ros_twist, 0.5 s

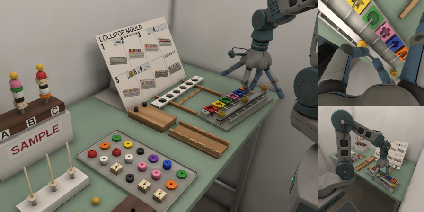R 448 -238 942, 0 -1 -100, -11 -99 1, 19, tips 0 -19 157, 124 0 138, 0 18 157, -124 0 138. Base. Camera 143 758 1434, 51 -68 -52, -79 -62 4

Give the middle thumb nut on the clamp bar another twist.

twist: {linear: {x: -0.004, y: 0.051, z: 0.001}, angular: {x: 0.01, y: -0.01, z: 0.01}}
gripper: {position: 0.019}
thumb: {thumb_x: 0.000, thumb_y: 0.000, thumb_z: 0.000}
index: {index_x: 0.000, index_y: 0.000, index_z: 0.000}
middle: {middle_x: 0.000, middle_y: 0.000, middle_z: 0.000}
ring: {ring_x: 0.000, ring_y: 0.000, ring_z: 0.000}
cmd_vel: {linear: {x: 0.000, y: 0.000}, angular: {z: 0.000}}
